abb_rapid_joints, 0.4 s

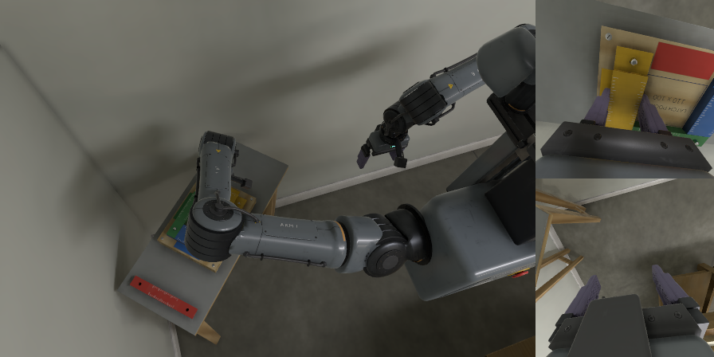R joints 110 1 -89 112 -84 19 -158, 314 64 195, 0 0 -100, 0 -100 0, 94. L joints -33 111 9 104 -61 11 161, 388 522 55, 0 0 -100, -73 68 0, 49. Torso joints 478. Base. Camera -110 548 1132, 43 -15 -89, -28 -96 3
T_ROB_R: MoveAbsJ [109.8,1.1,-88.9,111.8,-83.8,18.9,-158.1], vmax, fine, tool0;
T_ROB_R: g_MoveTo 94.0;
T_ROB_L: MoveAbsJ [-33.0,110.7,9.1,104.2,-61.2,10.8,161.5], vmax, fine, tool0;
T_ROB_L: g_MoveTo 49.1;
Set_torso [478.3];
Set_base [0.0,0.0,0.0];

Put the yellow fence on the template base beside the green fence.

T_ROB_L: MoveAbsJ [-33.6,110.7,9.2,104.1,-60.7,10.6,161.5], vmax, fine, tool0;
T_ROB_L: g_MoveTo 39.2;
